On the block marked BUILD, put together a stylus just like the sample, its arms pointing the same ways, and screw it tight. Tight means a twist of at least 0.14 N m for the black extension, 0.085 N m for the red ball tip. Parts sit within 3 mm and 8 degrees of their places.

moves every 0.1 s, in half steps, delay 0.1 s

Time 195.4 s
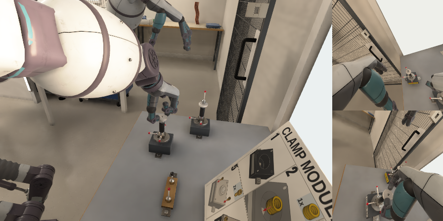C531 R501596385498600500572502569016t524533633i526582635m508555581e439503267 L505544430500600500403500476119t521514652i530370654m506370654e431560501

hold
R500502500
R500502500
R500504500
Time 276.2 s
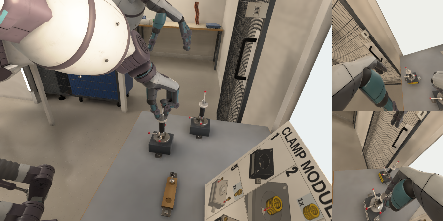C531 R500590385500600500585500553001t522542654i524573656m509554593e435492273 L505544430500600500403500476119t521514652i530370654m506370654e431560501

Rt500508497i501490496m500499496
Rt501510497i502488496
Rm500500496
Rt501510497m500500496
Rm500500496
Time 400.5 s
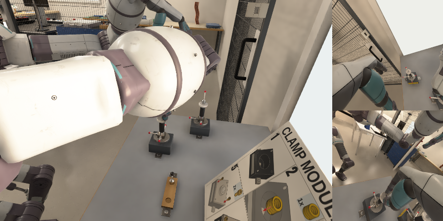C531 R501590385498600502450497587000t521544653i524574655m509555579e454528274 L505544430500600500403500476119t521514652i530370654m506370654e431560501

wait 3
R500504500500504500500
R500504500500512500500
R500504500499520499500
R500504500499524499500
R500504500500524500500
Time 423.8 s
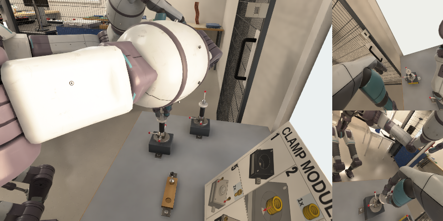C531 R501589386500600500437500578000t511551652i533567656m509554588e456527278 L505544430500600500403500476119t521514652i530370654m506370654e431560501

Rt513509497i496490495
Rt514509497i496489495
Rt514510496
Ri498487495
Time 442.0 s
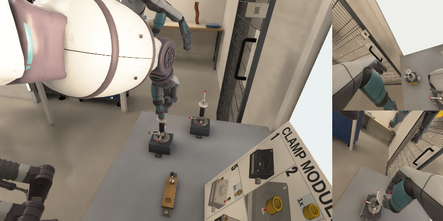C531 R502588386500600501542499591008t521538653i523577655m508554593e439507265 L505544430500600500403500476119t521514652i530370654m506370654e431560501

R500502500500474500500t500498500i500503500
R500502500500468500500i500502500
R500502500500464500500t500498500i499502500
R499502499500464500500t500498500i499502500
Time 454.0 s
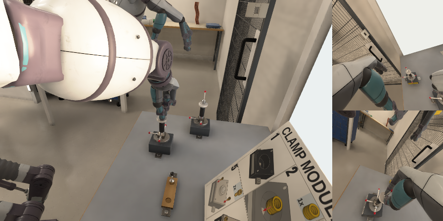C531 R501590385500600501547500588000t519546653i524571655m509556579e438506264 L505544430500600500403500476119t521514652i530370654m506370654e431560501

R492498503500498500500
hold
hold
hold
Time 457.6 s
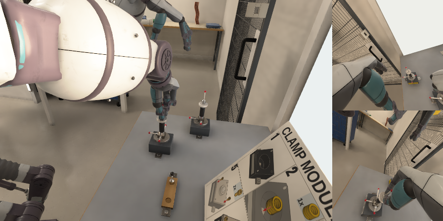C531 R502590384500600501547499588000t522546653i524572655m509556579e438506264 L505544430500600500403500476119t521514652i530370654m506370654e431560501

hold
hold
Rt502500500i500500499
Rt502499500i500501500
Rt501494500i499505500m500500502
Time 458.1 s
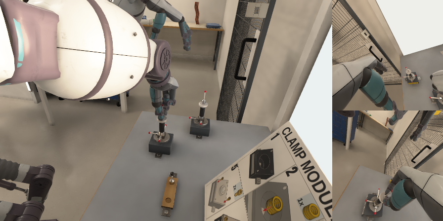C531 R501589385500600501547499588001t520543653i524574655m509556579e438506264 L505544430500600500403500476119t521514652i530370654m506370654e431560501

Rt501494500i499505500m500499506
Rm500497507
Rt500499500i500500499m500499508
R499500501500494500500t500499500i500500501m500501505
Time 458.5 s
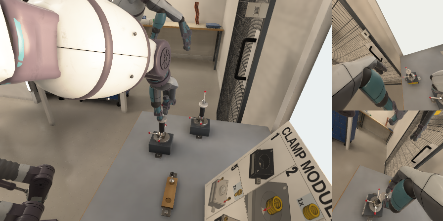C531 R501589385500600501547499588009t522537653i523579655m509554584e438506264 L505544430500600500403500476119t521514652i530370654m506370654e431560501

R496498501500486500500i500501500m500501505
R496498501500476500500t500498500
R497498500500468500500t499500500i500500499m500500503
R500500500499464501500t500498500i500502500
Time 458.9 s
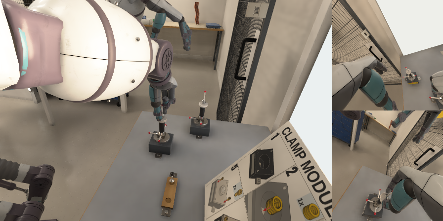C531 R500589385500600501541499591010t522537653i523580655m509554590e439509263 L505544430500600500403500476119t521514652i530370654m506370654e431560501

R500500500499464501500t500499500m499500502
R501500501501462501500t500498500i499503500
R501500501501462501500i500501500m500500501
R501500501500462500500t500498500i500502500
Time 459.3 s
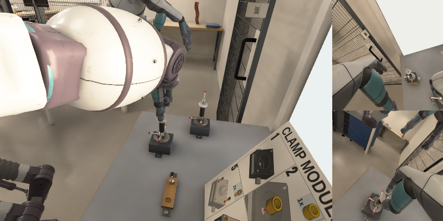C531 R500589385500600500515500599013t521535653i523581655m508554593e443516263 L505544430500600500403500476119t521514652i530370654m506370654e431560501

R501500501500464500500i500501500
R501500501500464500500
R500500500499464501500
R500500500499462501500
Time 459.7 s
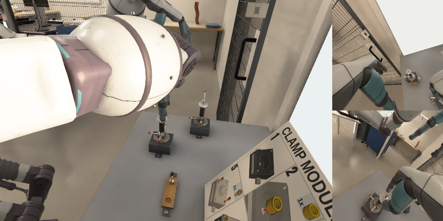C531 R500589385500600501489499599015t521533653i523583655m509554593e447522266 L505544430500600500403500476119t521514652i530370654m506370654e431560501

R501500501499462501500
R500502503500462500500
R500500503500464500500
R501502501499464501500
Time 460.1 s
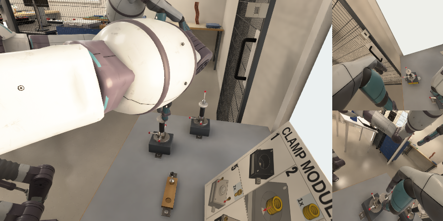C531 R500589385500600501463499593015t521533653i523583655m509554593e451525271 L505544430500600500403500476119t521514652i530370654m506370654e431560501

R501500501499462501500t500501500
R499502501499462501500t500502500i500499500
R501502501499464499500t500506499i500496499m500500498
R500502500499464499500t500502500i500499500m500500499
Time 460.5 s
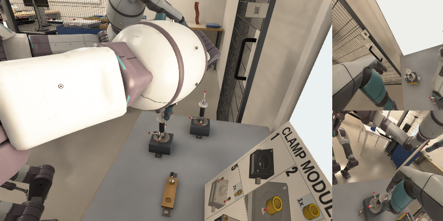C531 R500589386500600501440499580014t521534653i523583655m509554593e456527277 L505544430500600500403500476119t521514652i530370654m506370654e431560501

R499502501499462501500t500502500i500499500
R500502500499462501500t501507499i501494499m500500498
R501502501499464501500t500501500i500500501m500500501
R501502501499470499500t500499500i500502500
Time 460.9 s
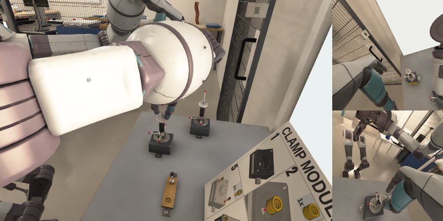C531 R500589386500600501421499562008t522538653i523580654m509554592e459528284 L505544430500600500403500476119t521514652i530370654m506370654e431560501

R500502503499476499500t500503499i500498499m499500500
R500500500499486499500t500498500i499500500m500500501
Rt500504499i500495499m500500499
Rt501509498i502490498m500500496
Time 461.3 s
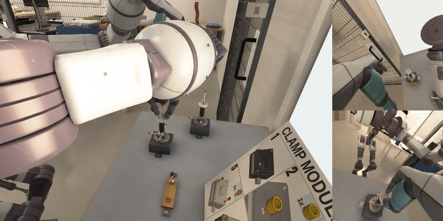C531 R501590386500600501412500547005t522540652i523578654m508554592e462528288 L505544430500600500403500476119t521514652i530370654m506370654e431560501

Rt501515496i502485496m500499496
Rt501511497i502491497m500500496
Rt500494502i499506502m500500503
Rt500492502i499508502m500500503
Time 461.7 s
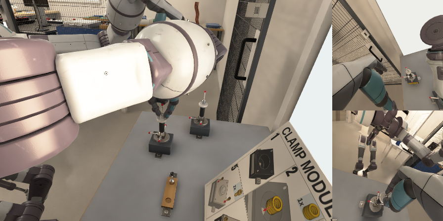C531 R501589386500600500412500547000t522544652i524573653m509554589e462528288 L505544430500600500403500476119t521514652i530370654m506370654e431560501

Rt499492502i498508503m500500503
Rt499497501i499502501m500501502
Rt500501500i500498500
R499502499
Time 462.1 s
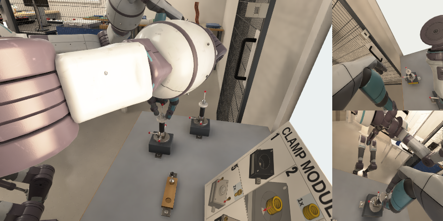C531 R501589386500600500412500547011t521536654i523581656m509554591e462528288 L505544430500600500403500476119t521514652i530370654m506370654e431560501

R497502497
hold
hold
Rt500503500i500497500
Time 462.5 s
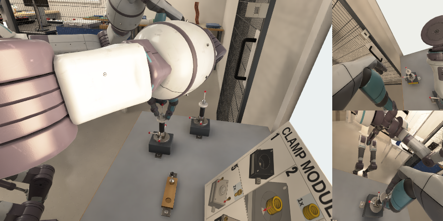C531 R500590385500600500412500547009t521537654i523578655m509555593e461528288 L505544430500600500403500476119t521514652i530370654m506370654e431560501

Rt500506500i501494500
Rt500506500i501493500
Rt500506500i501493500
Rt500504499i500496499
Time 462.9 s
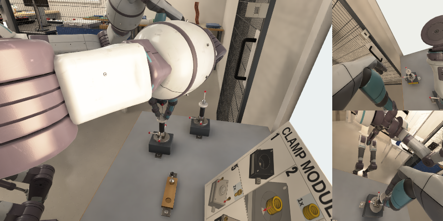C531 R500590385500600500412500547003t521541654i524573656m509555593e461528288 L505544430500600500403500476119t521514652i530370654m506370654e431560501

Rt501512496i502488496m500499498
Rt502521492i504480492m500499496
Rt502525490i504476490
Rt502523491i503478491m500500496
Rt502518494i503483494m500500496
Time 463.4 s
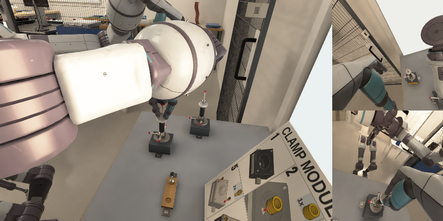C531 R500590385500600500412500547000t522543653i525571655m509554590e461528288 L505544430500600500403500476119t521514652i530370654m506370654e431560501

Ri503485494m500500496
Rt502516495i503486495m500500496
Rt502514496i502488496m500500496
Rt501512497i501490497m500500496
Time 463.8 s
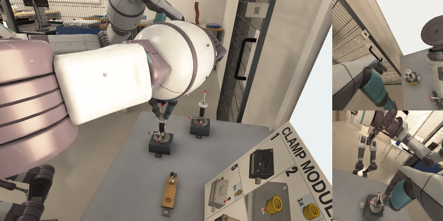C531 R500590385500600500412500547000t521543653i525571655m509554585e461528288 L505544430500600500403500476119t521514652i530370654m506370654e431560501

Rm500500496
Rm500501497
hold
Rm500501499
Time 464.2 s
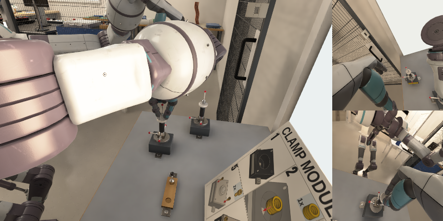C531 R500590385500600500412500547000t521543654i524571655m509555579e461528288 L505544430500600500403500476119t521514652i530370654m506370654e431560501

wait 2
R499500501500504500500
R499500501500512500500
R500500500500518500500
R500500500500522500500t502515496i502488496
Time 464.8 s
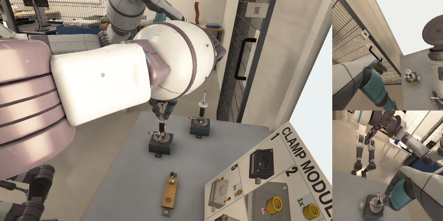C531 R500590385500600500414500552000t521542654i525571655m509555579e461528287 L505544430500600500403500476119t521514652i530370654m506370654e431560501

R501500501500526500500t502512496i501490496
R501500501500530500500
R500498500500530500500
R500498500501530499500t503513496
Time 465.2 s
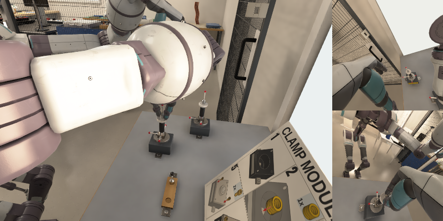C531 R500590385500600500425500567000t520542653i524570655m509555579e459527283 L505544430500600500403500476119t521514652i530370654m506370654e431560501

R500498500501530499500t504514496i502490497
R500498500503528500500
R500498500501520501500i502489496
Rt505515496i501488496
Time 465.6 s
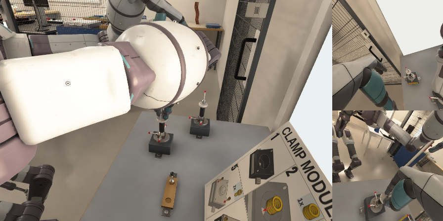C531 R500590385500600500440500580000t519543653i525571655m509555579e456526278 L505544430500600500403500476119t521514652i530370654m506370654e431560501

hold
Rt506518495i502486495
Rt507520494i503483494
Rt507522493i503481493
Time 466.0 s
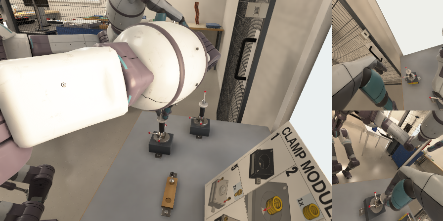C531 R500590385499600500441500581000t519543653i524570655m509555579e455526277 L505544430500600500403500476119t521514652i530370654m506370654e431560501

Rt507524491i503479491
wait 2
R500498503500506500500
R501498501500512500500
R500498500500518500500
R500498500501522499500
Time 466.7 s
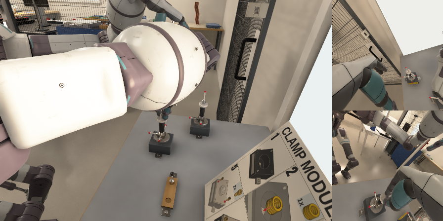C531 R500590385499600500444499583000t520543653i524570654m509555579e455526276 L505544430500600500403500476119t521514652i530370654m506370654e431560501

R500498500501524499500
R500498500500522500500t509524491i504480492
R501498501500514500500
hold
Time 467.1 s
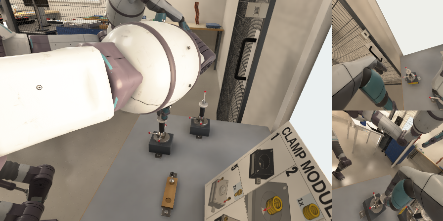C531 R500590385500600500457500590000t519543653i525570654m509555579e452525272 L505544430500600500403500476119t521514652i530370654m506370654e431560501

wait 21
Rt507524492
hold
hold
hold
hold
hold
hold
R500498500500510500500
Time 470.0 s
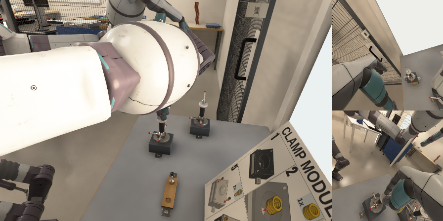C531 R500590385500600500459499591000t523544653i527570655m509555579e452525272 L505544430500600500403500476119t521514652i530370654m506370654e431560501

R501498501500520500500
R501498501500526500500e486496480
R503498503500528500500
R506498503500530500500t499521492i501480492
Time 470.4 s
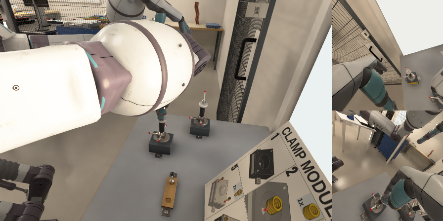C531 R500590385499600500472500596000t531549652i527568654m509555579e450524270 L505544430500600500403500476119t521514652i530370654m506370654e431560501

R509496503501532499500t492513494i502481492
R508500497501532499500
R508500494501530499500
hold
